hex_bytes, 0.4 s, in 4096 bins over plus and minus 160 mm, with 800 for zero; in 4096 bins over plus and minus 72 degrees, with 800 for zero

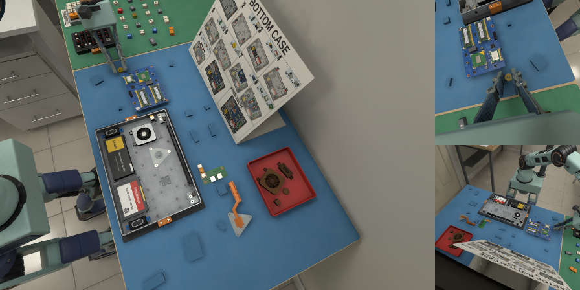R -292 615 533, 21 85 -49, -93 1 -38, 19. Camera 632, 8 92 37, 100 -8 0

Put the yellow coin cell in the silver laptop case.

8F17F7722800800800E39
